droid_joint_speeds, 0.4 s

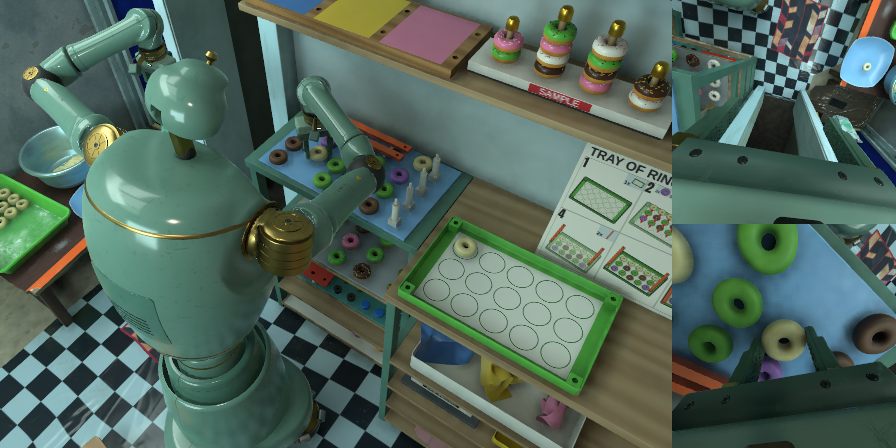R joints 87 3 -71 73 114 -127 64, 551 13 32, 0 0 -100, -72 70 0, 53. L joints 140 84 -110 117 148 -130 80, 407 421 168, 0 0 -100, 1 100 0, 110. Torso joints 219. Base. Camera -355 -700 1105, 51 38 -77, 56 -83 -3

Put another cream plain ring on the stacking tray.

[0.25, 0.15, -0.03, 0.18, 0.39, -0.15, 0.18, 0.57, 0.00, 0.00, 0.00, 0.00, 0.00, 0.00, 0.00, 0.00, 0.000, 0.000, 0.000, 0.000]
